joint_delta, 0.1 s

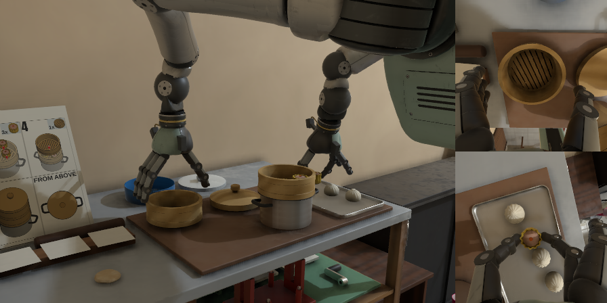R joints 99 34 -124 103 -59 -19 -101, 581 -224 61, 32 -12 -94, -21 -98 5, 30, tips 0 -25 145, 23 94 136, 0 23 146, -23 97 134. L joints 101 22 -125 75 -62 17 -130, 625 197 89, 0 0 -100, -7 -100 0, 126, tips 0 83 141, 23 -81 143, 0 -81 143, -23 -80 143. Torso joints 755. Base. Camera -270 704 432, 78 -58 -24, -59 -81 1

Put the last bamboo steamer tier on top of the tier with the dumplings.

R541488529546448525538485t500502499i500499501m500496499r500498501 L500501500501500500500500t500500500i500500500m500500500r500500500 B500500500
